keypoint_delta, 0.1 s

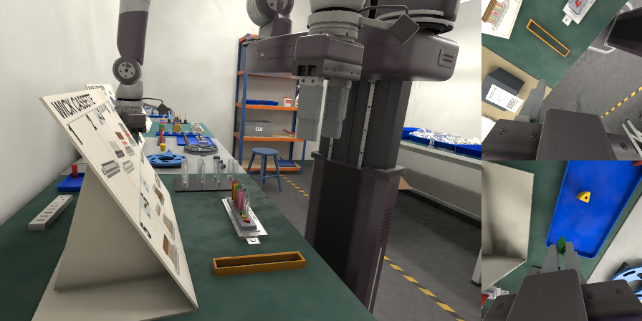R -284 199 750, 0 100 0, -67 0 74, 13. L 119 52 416, 0 100 0, 76 0 65, 50. Base. Camera 284, 2 24 97, 100 -6 0

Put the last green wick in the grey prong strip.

R515477508495499501505499498 L500500500500500500500500500 B500500500
